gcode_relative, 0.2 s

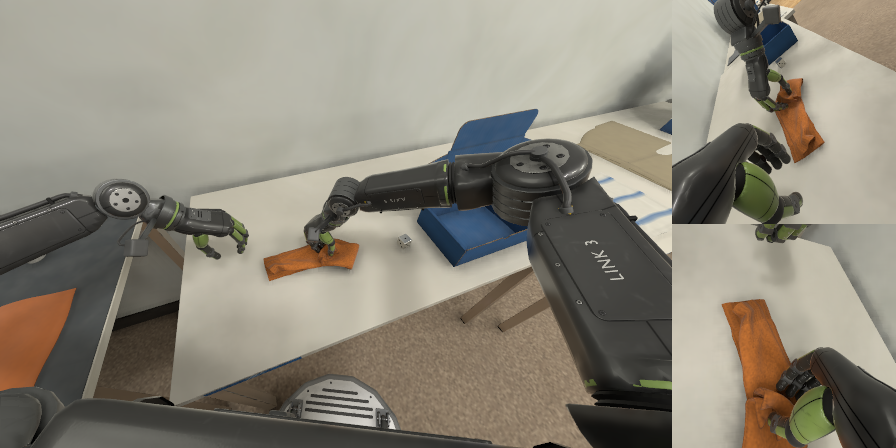R 466 75 832, -11 -21 -97, 46 86 -24, 26, tips 15 26 124, 21 68 125, 4 67 125, -12 68 122, -28 70 109. L 390 298 905, 0 0 -100, -47 88 0, 37, tips 15 -21 124, 21 -73 125, 4 -73 126, -13 -73 122, -27 -76 110. Base. Head 5 48. Camera 101 10 1355, 66 6 -75, 9 -100 0

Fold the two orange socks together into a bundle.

T1 G91 G1 X0.5 Y1.1 Z7.1 A0.0 B0.0 C0.0 S25.8
T2 G91 G1 X0.0 Y0.0 Z0.0 A0.0 B0.0 C0.0 S36.8
